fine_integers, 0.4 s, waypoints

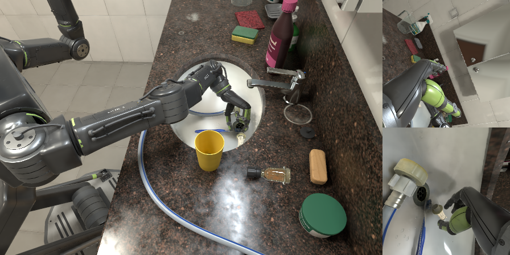R 592 -309 737, -47 -47 -74, 70 -71 1, 17, tips 15 24 124, 15 69 126, 6 43 74, -10 40 66, -22 39 60. L 454 119 1217, 11 -98 17, -98 -8 19, 96, tips 15 12 123, 21 -106 124, 4 -106 125, -13 -107 122, -28 -104 102. Camera 138 -654 1463, 36 50 -79, 77 -63 -5
59172,-30919,73698,25005,10168,-9568,1743,1530,2386,12445,1508,6944,12573,608,4315,7436,-1009,3993,6643,-2152,3930,5963,45448,11901,121671,12205,-8957,12222,9600,1504,1196,12310,2112,-10563,12425,398,-10617,12531,-1256,-10692,12153,-2815,-10436,10223

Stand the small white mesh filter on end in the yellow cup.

60199,-33057,70479,25607,9187,-8786,1779,1541,2361,12450,1480,6964,12573,601,4315,7445,-1011,3994,6646,-2129,3931,5973,45422,11940,121679,12194,-8968,12231,9600,1502,1195,12310,2112,-10563,12425,398,-10616,12531,-1257,-10692,12153,-2815,-10436,10223
